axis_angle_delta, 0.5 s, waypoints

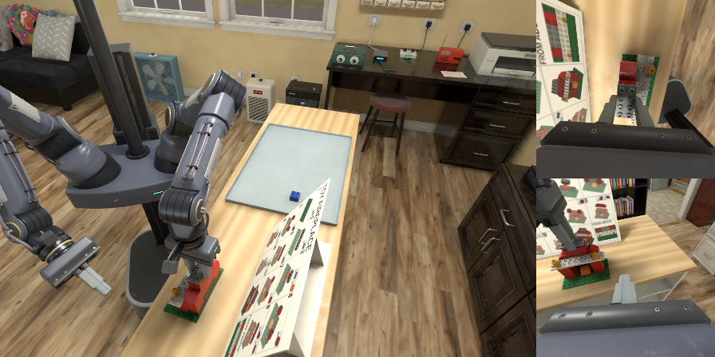R 578 -46 127, 61 59 -53, 69 -72 0, 0. L 582 166 115, 0 0 -100, -58 -81 0, 31. Base. Camera 1012 210 765, -72 22 -66, 29 96 0

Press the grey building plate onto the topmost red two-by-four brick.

right position: 0.0 0.0 0.0; gripper: 0.1
left rotation: 0.56 0.00 -0.83 0.1; gripper: 4.6
base: 0.0 0.0 0.0
